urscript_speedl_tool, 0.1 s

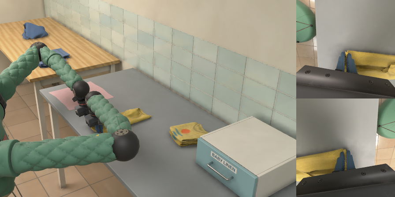R -244 1005 1602, 5 99 16, -82 13 -55, 7. L -303 1004 1684, 17 98 -1, 82 -14 55, 7. Base. Camera 1020, 0 45 89, 100 -1 0

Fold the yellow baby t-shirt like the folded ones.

speedl(in_tool([0.001, -0.004, 0.002, 0.00, 0.00, 0.00]), a=5) # right
rq_move(240) # right
speedl(in_tool([-0.004, 0.008, -0.001, 0.00, 0.00, 0.00]), a=5) # left
rq_move(238) # left
set_base([0.000, 0.000, 0.00])
